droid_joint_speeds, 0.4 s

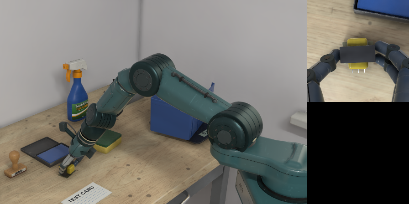R joints 29 10 65 79 36 7 47, 580 -374 28, 43 -26 -87, -52 -85 0, 41, tips 0 -28 122, 10 27 123, -10 27 123. Torso joints 805. Camera 488 902 862, -11 -89 -44, -99 9 5

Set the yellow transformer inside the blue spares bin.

[-0.03, 0.05, -0.02, -0.01, -0.08, 0.03, 0.07, 0.80, 0.000, 0.061, -0.029, 0.000, -0.045, -0.018, 0.000, -0.044, -0.018, 0.000]
